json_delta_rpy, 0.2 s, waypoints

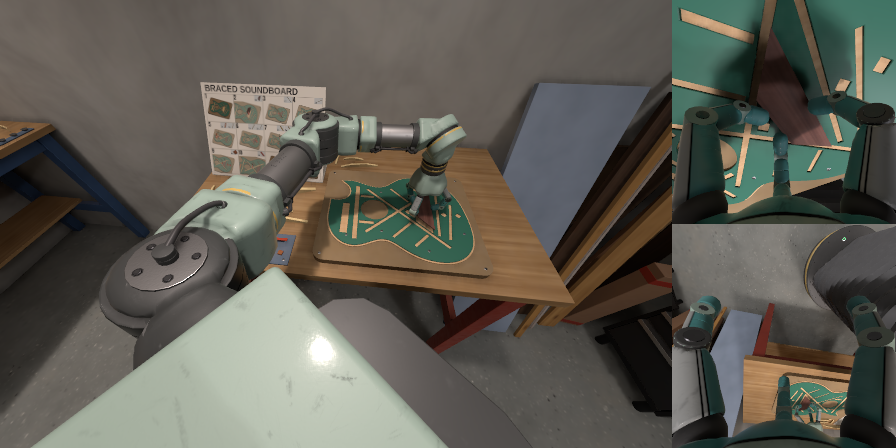R 331 -301 220, 0 0 -100, -35 94 0, 142, tips 0 -82 147, 71 41 147, -71 41 147. L 597 209 36, 8 -4 -100, 62 -78 8, 42, tips 0 37 135, 19 -16 131, -19 -16 131. Base. Head 45 50. Camera 80 54 530, 45 46 -77, 71 -71 0

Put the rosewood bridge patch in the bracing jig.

{"right": {"position": {"x": 0.6, "y": 0.4, "z": 0.5}, "rotation": {"roll": -0.1, "pitch": 0.3, "yaw": -0.3}, "index": {"index_x": 0.0, "index_y": -0.1, "index_z": 0.0}, "middle": {"middle_x": 0.0, "middle_y": -0.1, "middle_z": 0.0}}, "left": {"position": {"x": -2.8, "y": 0.0, "z": -6.0}, "grip": 0.18, "thumb": {"thumb_x": 0.0, "thumb_y": -9.3, "thumb_z": -3.9}, "index": {"index_x": 0.9, "index_y": 4.1, "index_z": -0.2}, "middle": {"middle_x": -1.4, "middle_y": 4.2, "middle_z": 0.4}}, "base": {"forward": -0.1, "left": 0.0, "turn_left": 0.0}}
